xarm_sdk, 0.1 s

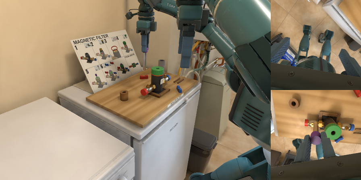R 484 -270 257, 0 0 -100, -18 -98 0, 23. L 345 74 331, 0 0 -100, 0 -100 0, 110. Base. Camera 391 572 474, 14 -88 -45, -99 -16 0
right.set_servo_cartesian([483.6, -270.2, 257.1, 179.9, -0.1, -10.1])
right.set_gripper_position(176)
left.set_servo_cartesian([345.1, 74.4, 330.6, 179.9, 0.1, 0.1])
left.set_gripper_position(850)
base.move(0.0, 0.0, 0.0)

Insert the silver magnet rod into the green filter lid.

right.set_servo_cartesian([448.0, -295.3, 270.9, 179.8, 0.1, 2.2])
right.set_gripper_position(102)
left.set_servo_cartesian([344.7, 74.6, 330.7, 180.0, 0.0, 0.1])
base.move(-0.2, 0.0, 0.0)
